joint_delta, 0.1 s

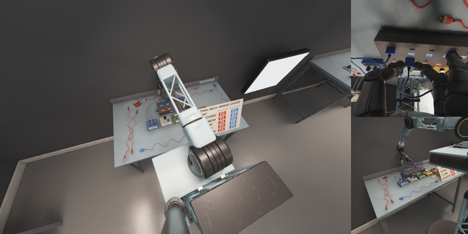R joints -3 74 -14 60 13 78 84, 778 -49 979, -50 3 -87, -8 -100 1, 22, tips 0 -24 175, 30 98 175, 0 21 178, -30 95 176. Torso joints 753. Camera 4 177 1890, 49 -21 -85, -40 -92 0

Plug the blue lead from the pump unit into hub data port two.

R495506493497501494520485t500504499i500500500m500492498r500500500
